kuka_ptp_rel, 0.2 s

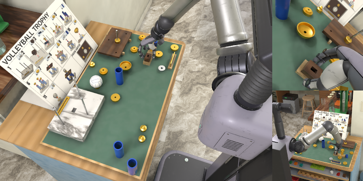R joints 148 42 -26 107 33 -17 -73, 412 -363 46, -20 21 -96, 98 1 -20, 40, tips 13 13 104, 20 66 105, 5 65 105, -9 34 55. Torso joints 747. Base. Camera 207 372 866, 19 -53 -83, -94 -33 -1

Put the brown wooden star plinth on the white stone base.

GRIP(29.3)
SET_thumb({thumb_x -0.1, thumb_y 6.2, thumb_z 0.0})
SET_index({index_x 0.0, index_y -5.2, index_z 0.0})
SET_middle({middle_x 0.0, middle_y -4.5, middle_z -0.2})
